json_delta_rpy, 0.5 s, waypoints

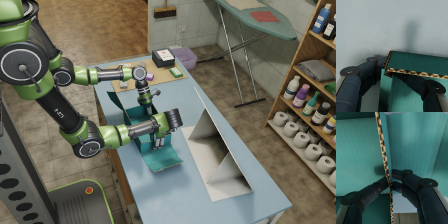R 475 -124 33, -19 -1 -98, 4 -100 0, 0, tips 0 -9 143, 12 5 145, -12 4 145. L 533 107 16, 10 8 -99, 4 -100 -7, 3, tips 0 8 140, 12 -12 145, -12 -12 145. Base. Camera 142 -864 1025, 34 64 -69, 91 -42 6

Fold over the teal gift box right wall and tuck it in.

{"right": {"position": {"x": 1.4, "y": 0.3, "z": -3.8}, "rotation": {"roll": 0.0, "pitch": 0.1, "yaw": -0.2}, "thumb": {"thumb_x": 0.0, "thumb_y": 25.8, "thumb_z": -16.6}, "index": {"index_x": 0.0, "index_y": -21.9, "index_z": -12.0}, "middle": {"middle_x": 0.0, "middle_y": -21.6, "middle_z": -12.3}}, "left": {"position": {"x": -0.2, "y": 1.2, "z": -0.4}, "rotation": {"roll": -0.3, "pitch": -13.5, "yaw": -0.7}, "grip": 0.00, "thumb": {"thumb_x": 0.0, "thumb_y": -14.2, "thumb_z": -6.2}, "index": {"index_x": 0.0, "index_y": 17.8, "index_z": -7.0}, "middle": {"middle_x": 0.0, "middle_y": 20.3, "middle_z": -7.9}}, "base": {"forward": -0.1, "left": 0.0, "turn_left": 0.0}}
